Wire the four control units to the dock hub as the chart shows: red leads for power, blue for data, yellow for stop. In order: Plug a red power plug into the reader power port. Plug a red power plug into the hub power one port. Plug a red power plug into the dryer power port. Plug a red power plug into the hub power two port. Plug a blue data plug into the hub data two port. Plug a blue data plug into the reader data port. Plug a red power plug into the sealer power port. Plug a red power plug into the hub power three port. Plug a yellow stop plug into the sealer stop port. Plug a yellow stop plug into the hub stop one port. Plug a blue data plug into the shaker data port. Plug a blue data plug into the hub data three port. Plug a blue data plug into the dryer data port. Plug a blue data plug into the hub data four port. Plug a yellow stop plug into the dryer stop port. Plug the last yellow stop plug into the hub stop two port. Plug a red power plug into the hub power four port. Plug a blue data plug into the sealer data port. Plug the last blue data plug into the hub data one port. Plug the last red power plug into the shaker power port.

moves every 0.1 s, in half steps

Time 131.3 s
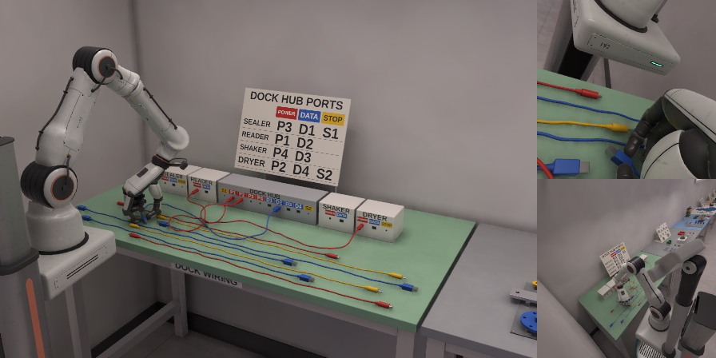C520 R392707708500600500415500448001t524550655i525583657m509561605r486557594l470555585e376569670

Rt500498500i500498500
Rt501507496i501492495m500501498r500500498l501500498
Rt502516491i503484490m500500496r500500496l501500496
R501498498t504523487i505478486m500500495r500500496
R501492498t503522489m500500495r500500496l501501496
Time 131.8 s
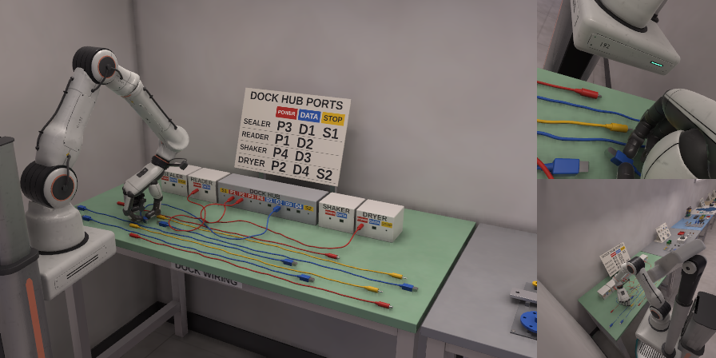C520 R392707708500600500415500448000t524551653i526580656m509562601r486557590l470555582e376570670

R497484501t504523488i505478487m500500495r500500496l501501496
R495474504500496500500m500500496r500501496
R489460512500492500500m500500496r500501496l500501497
R483446522500486500500m500500496r500501496l500501497
R475436529500482500500m500500496r500501496l500501497
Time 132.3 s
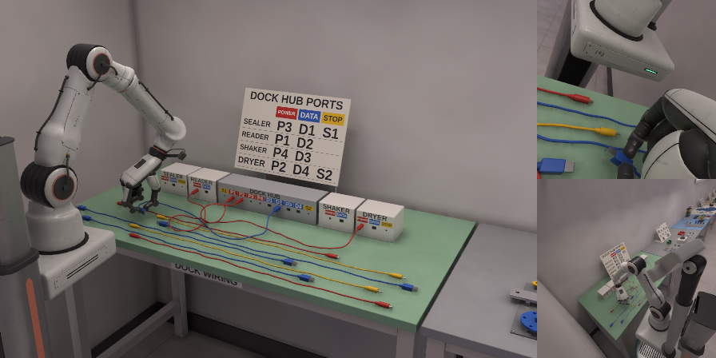C520 R391700710500600500417500444000t524551654i526580656m509562595r486558585l470557577e372567667

R472432534500478500500m500501496r500501496l500501497
R470428538500476500500
R469428539499476502500m500502498r499502498l500501498
R467426543497476501500
R465430544498478499500
